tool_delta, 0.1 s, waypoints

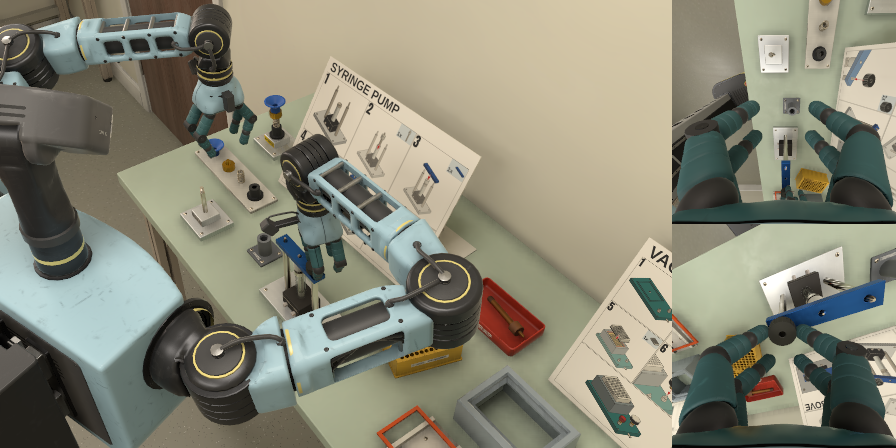R -17 903 828, 8 100 3, -29 0 96, 25, tips 18 -22 131, 19 19 131, -19 19 131, -19 -18 131. L -204 819 1051, -2 100 2, 82 1 58, 49, tips 19 33 131, 19 -33 131, -19 -33 131, -19 33 131. Base. Camera 1069, 0 70 71, 100 0 0

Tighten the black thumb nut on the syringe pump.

R500492500505500551482t500515495i500481492m500483493r500518492 L500500500500500499501t500501500i500499500m500499500r500501500 B500500500
